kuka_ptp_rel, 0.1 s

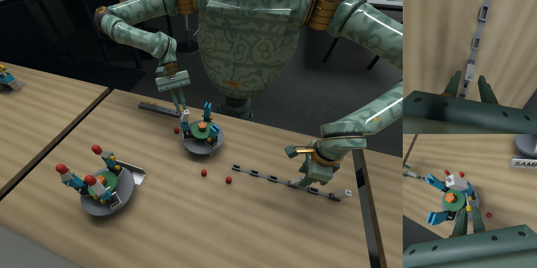R joints 75 61 -86 140 -149 70 -142, 393 -138 147, 42 41 -81, 51 -85 -17, 12. L joints 88 54 -100 96 110 -88 -20, 480 309 73, 0 0 -100, -100 -2 0, 40. Torso joints 364. Base. Camera 825 109 615, -58 -23 -79, -35 94 -2

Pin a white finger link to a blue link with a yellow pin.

R: GRIP(0.5)
L: PTP_REL {A1 0.00, A2 -0.03, A3 -0.02, A4 0.05, A5 -0.03, A6 0.01, A7 0.09}
